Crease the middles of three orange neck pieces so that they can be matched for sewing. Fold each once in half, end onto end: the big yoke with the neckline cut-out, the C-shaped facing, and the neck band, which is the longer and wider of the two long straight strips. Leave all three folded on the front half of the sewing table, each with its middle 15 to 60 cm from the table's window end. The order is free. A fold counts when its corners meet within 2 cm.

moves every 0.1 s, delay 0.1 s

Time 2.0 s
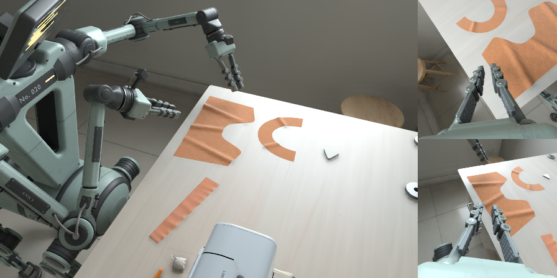C543 R477671468566560546555504417021e425695380 L526678510541579454426500433016e433661579

R517510549497503502500e533463519
R517510549497502503500e532457521
R517510548497502503500e530452524
R517511547497503503500e526452528
R514509541497502503500e519458528
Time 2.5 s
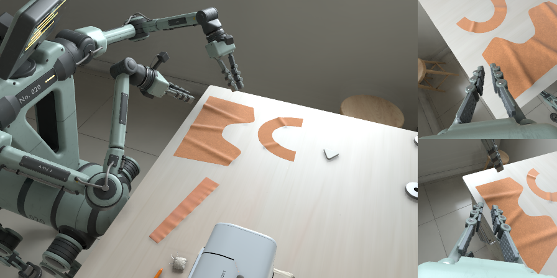C543 R486677495565566538549501413021e442671394 L526679510541579454426500433016e433661579

R510506530498501502500e512468522
R507503517e506481513
R503501507e502493504
hold
R500500499500500500500
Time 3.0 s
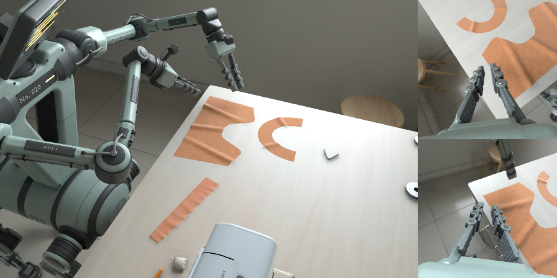C543 R489679504564568536549500413021e446662400 L526678510541579454426500433016e433661579

hold
hold
R506502504e501495502 L506502495
R515506509e503487505 L513505486
R519509511e503487507 L516507484e512465502
R518509509 L515509488e512479498
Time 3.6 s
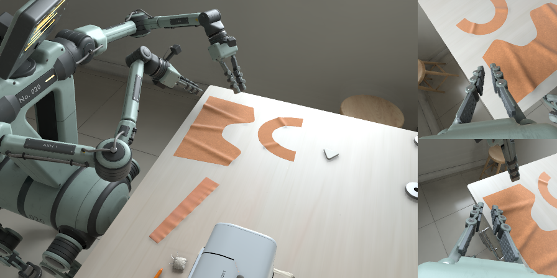C543 R493681506564568535548500412021e447658402 L530680506541579454426500433016e437651580

R515510509 L514510489e513504493
R515511509 L513510487e514522489
R514513508 L512513487
R512515507 L511515489
R508514504 L507514493500500499500
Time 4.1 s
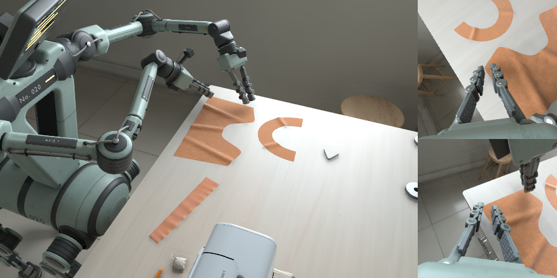C543 R502687511564568535548500412021e446659407 L537687500541579454426499433016e445660574

R503511501500500500480 L502511497500500499484
R502509499 L499508500
R506509497 L498509502
R507510496
hold
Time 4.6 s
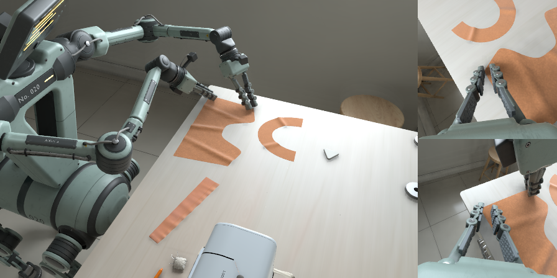C543 R504689511565567536549500413010e446660407 L538689498542578453426500433006e444660574

hold
hold
hold
R501508500
R501505500 L500504501
